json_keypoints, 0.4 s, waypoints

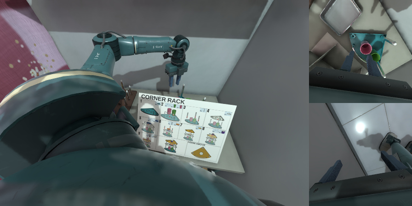R 32 -377 443, 1 -3 -100, -53 85 -3, 110. L 482 388 1024, 0 0 -100, 97 -22 0, 36. Base. Head 52 46. Camera 80 63 1382, 43 55 -72, 78 -62 0
{"right": {"points": [30.6, -373.4, 563.2, 66.4, -432.0, 445.3, -2.1, -321.6, 441.3]}, "left": {"points": [481.9, 387.9, 1143.9, 509.1, 381.7, 1023.9, 454.9, 394.1, 1023.9]}, "base": [0.0, 0.0, 0.000], "head": [0.901, 0.801]}

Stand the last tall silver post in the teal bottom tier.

{"left": {"points": [389.0, 516.6, 1150.0, 413.8, 505.8, 1029.9, 362.5, 527.3, 1030.2]}, "base": [0.1, 0.0, 0.000]}
